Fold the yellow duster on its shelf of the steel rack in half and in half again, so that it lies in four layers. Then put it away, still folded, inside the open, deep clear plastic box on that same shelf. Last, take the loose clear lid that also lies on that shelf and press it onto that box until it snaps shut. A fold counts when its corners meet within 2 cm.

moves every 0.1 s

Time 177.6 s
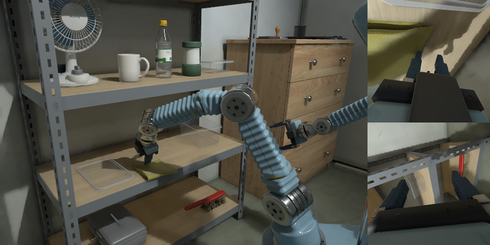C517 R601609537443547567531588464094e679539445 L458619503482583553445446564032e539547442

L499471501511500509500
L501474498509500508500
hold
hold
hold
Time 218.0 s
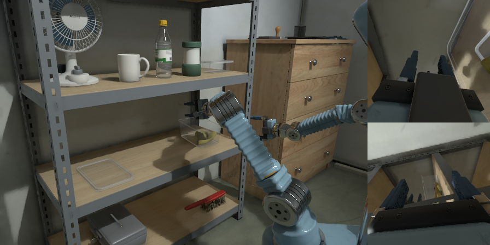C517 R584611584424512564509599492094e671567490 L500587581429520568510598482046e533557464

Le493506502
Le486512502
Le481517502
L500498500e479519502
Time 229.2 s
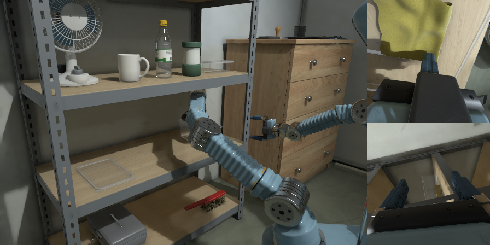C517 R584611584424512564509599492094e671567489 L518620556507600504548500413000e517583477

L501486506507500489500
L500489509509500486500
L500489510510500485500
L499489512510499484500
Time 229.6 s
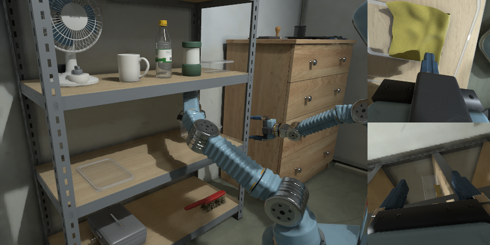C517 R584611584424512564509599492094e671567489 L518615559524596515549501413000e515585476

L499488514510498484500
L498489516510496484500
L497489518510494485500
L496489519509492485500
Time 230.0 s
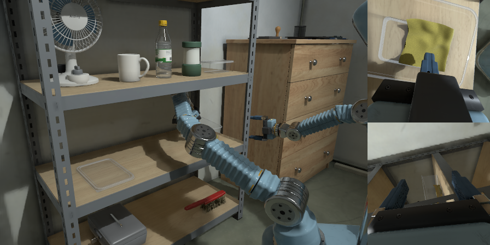C517 R584611584424512564509599492094e671567489 L516611566544585529554501416000e513590477

L496489518508493486500
L497493511506495491500
L499496504503498496500
hold
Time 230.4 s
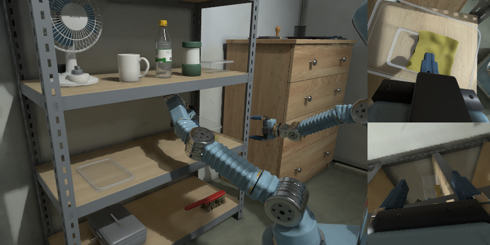C517 R584611584424512564509599492094e671567489 L515609571553576539560500420000e513593479

hold
hold
hold
L509501501497503505540
L517503502494506510540
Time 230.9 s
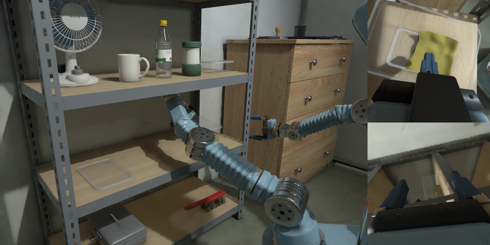C517 R584611584424512564509599492094e671567489 L516610571552577537559500419000e514593480

L522503503492507512540
L520503503492506513540
L519504504492506514540
L519505504491505515540
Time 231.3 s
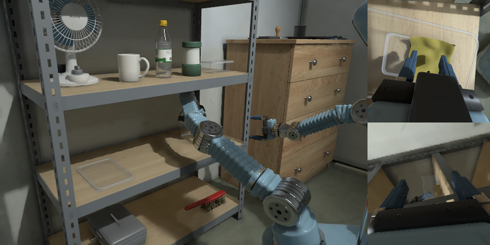C517 R584611584424512564509599492094e671567489 L524612573539589524551501414056e522589487

L517508505491503516538
L515509505491501516500
L510510504492500514500e520502518
L506510502493499512500e515504514
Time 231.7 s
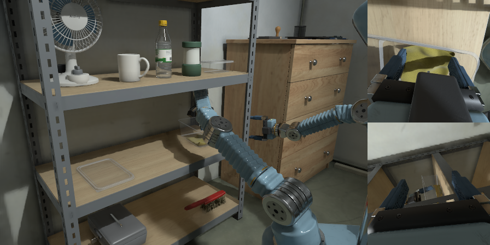C517 R584611584424512564509599492094e671567489 L530616575520597511548500412094e531587495

L503509501496500508500
L502507500498500505500
L502506500499500503500
L502506500499500503500
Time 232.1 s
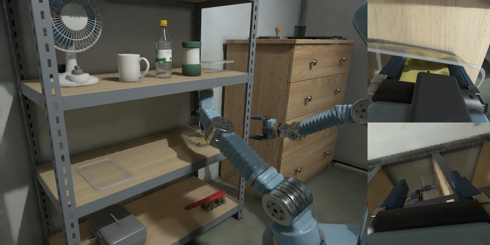C517 R584611584424512564509599492094e671567489 L531620575512599507549500413094e533588496

L502503500
hold
hold
hold
L501500500499500500500
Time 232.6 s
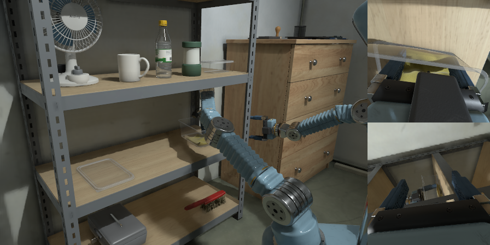C517 R584611584424512564509599492094e671567489 L531621576510599506548500412094e533588496

hold
L500493499500499498500
L499484498503499495500
L496481497506500491500
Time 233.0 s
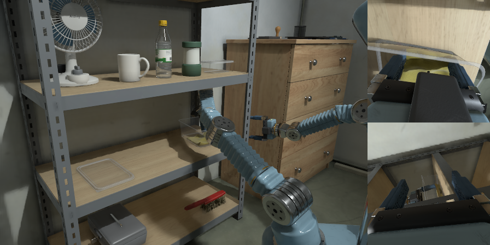C517 R584611584424512564509599492094e671567489 L531618576515599508549500413094e534588497

L492482495508500487500
L488484494509500484500
L485485493510499483490
L482487493511496482500
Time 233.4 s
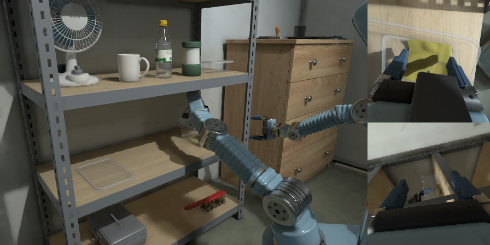C517 R584611585424512564509599492094e671567489 L525613573536591521550500413084e526588491

L478488493511494482500
L476490493511492483500
L476491494510491485500e474516477
L484493495507494490500
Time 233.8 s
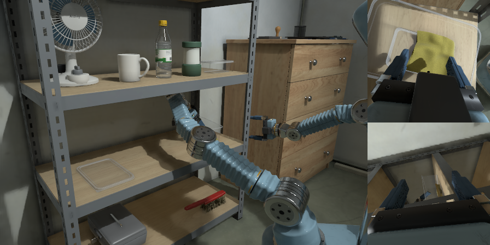C517 R584611584424512564509599492094e671567489 L516609571552577538559500419084e514592481

L494496498
hold
hold
hold
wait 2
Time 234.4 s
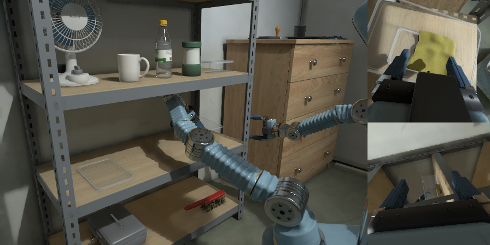C517 R584611584424512564509599492094e671567490 L515609571553575539560500420084e513594479

L502499500
hold
hold
hold
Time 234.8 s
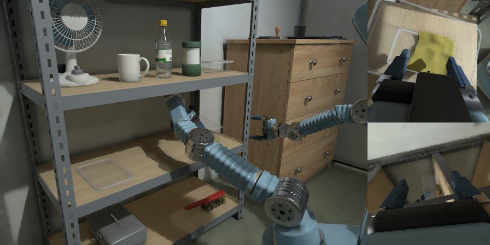C517 R584611584424512564509599492094e671567490 L515609571553575539560500420084e513594479

Le501497500
Le503491498
Le505486497
Le506484497
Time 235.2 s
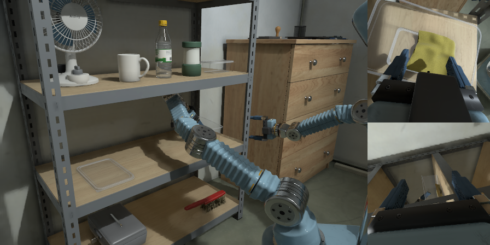C517 R584611584424512564509599492094e671567489 L516609571553576539559500420084e513591478

Le506484498
Le507485499
Le508487500
Le509488501
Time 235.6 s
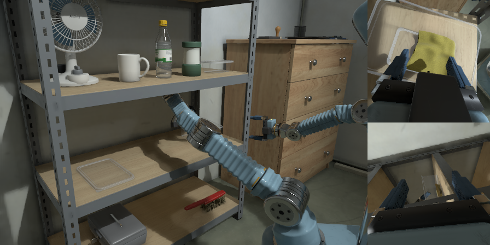C517 R584611584424512564509599492094e671567489 L515609571553575539560500420084e516584477

Le509488502
Le510488503
Le510489504
Le510491504
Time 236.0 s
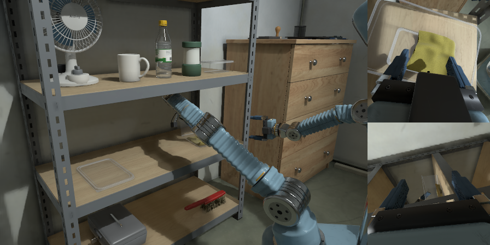C517 R584611584424512564509599492094e671567489 L515609571553575539560500420084e520579478

Le510492505
Le511493506
Le511493506
Le510494506
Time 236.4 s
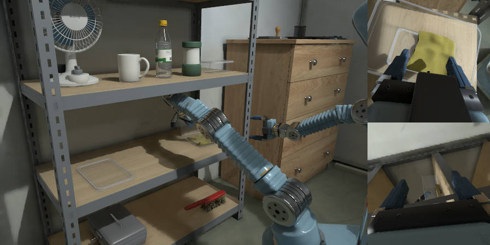C517 R584611584424512564509599492094e671567489 L515609571553575539560500420084e525575480

Le509495506
hold
hold
hold
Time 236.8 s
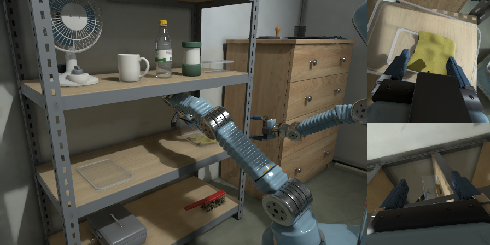C517 R584611584424512564509599492094e671567490 L515609571553575539560500420084e527573481

L504490499507493493500
L507482500513487487500
L507476499517484484500
L506476500517484484500
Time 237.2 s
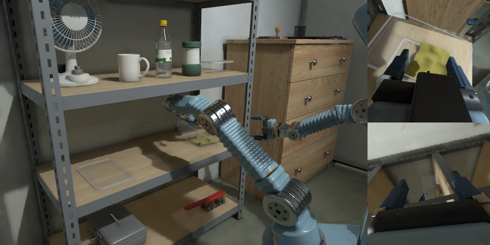C517 R584611585424512564509599492094e671567490 L518603571556557560573501431084e526565469

L503477496516482486500
L499480493513481488500
L491485486508478493500
L484490480503475497500
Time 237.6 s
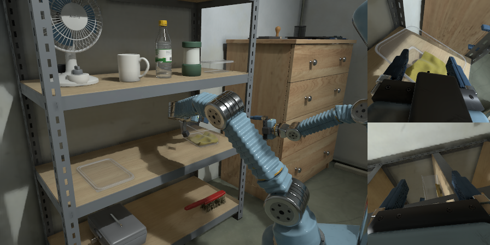C517 R584611584424512564509599492094e671567490 L516596568541539582589500455084e530555455

L479493474499473499500
L476496472497472500500
L475496470497472501500
L475496469496472501500
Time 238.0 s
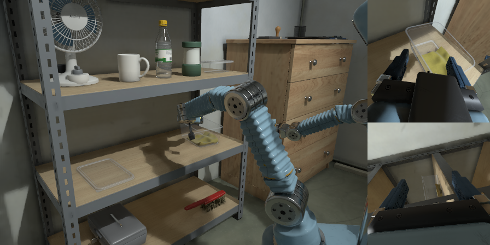C517 R584611584424512564509599492094e671567490 L506595556507542591600499493084e544544442

L474496468496471501500
L477496471496473501500
L486497480498483501500
L495498493499494501500
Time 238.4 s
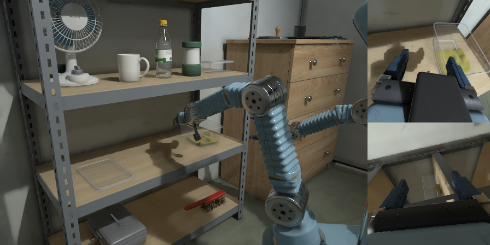C517 R584611584424512564509599492094e671567490 L498595546479545587597500524084e554540435

hold
hold
L501497499500500500500
hold
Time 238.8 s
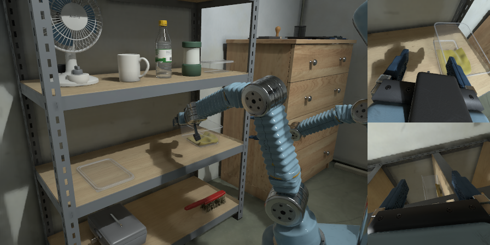C517 R584611584424512564509599492094e671567490 L498595546479546586597500524084e555540435

hold
L500499500
L497499498500499500500
L493501495499497500500
L487503492498496499500
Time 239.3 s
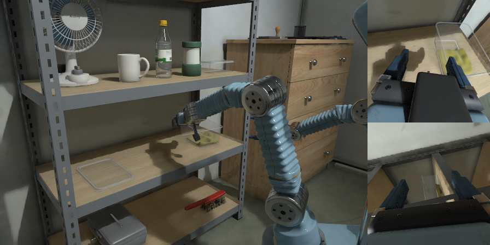C517 R584611584424512564509599492094e671567490 L496595546477546586597500526084e555540435

L482506489497494499500
L475508485496492499500e493503499
L470509481495490500500e492503499
L465510478495488500500e492503500
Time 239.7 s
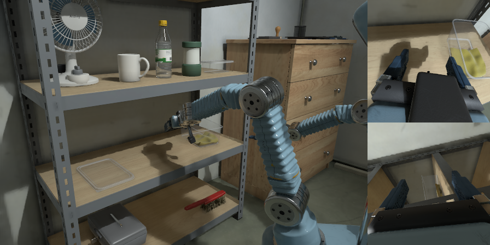C517 R584611584424512564509599492094e671567490 L486599540469551580593500536084e552541435

L460509474496485500500e492502501
L456508471497484501500e491503501
L452506468497483502500e491503502
L450505465498483504500e491504503
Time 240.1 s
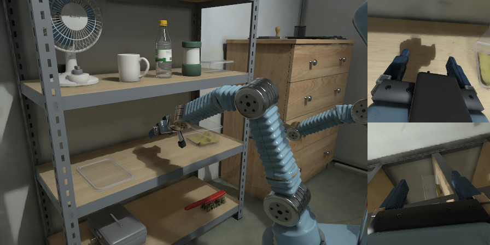C517 R584611584424512564509599492094e671567490 L468603529452555569584504555084e549542435

L450501464499482505500e491504503
L450498462501483506500
L451493464503484508500
L453491464504486509500
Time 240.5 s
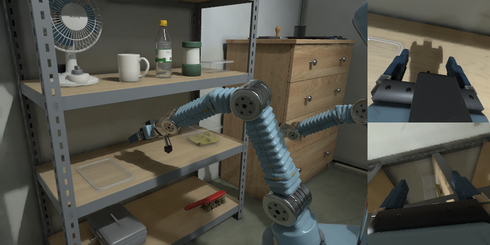C517 R584611584424512564509599492094e671567490 L448603515433549556568509573084e546543436

L456489466504488509500
L462486471505492509500
L467486475506495508500
L473486479506498507500
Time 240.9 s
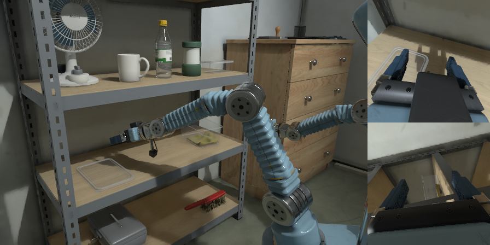C517 R584611584424512564509599492094e671567490 L432598503421537549556512582084e543545438

L479488483505500506500
L484490486505502504500
L489493489504504501500e496503508
L494497491502505499500e497502509
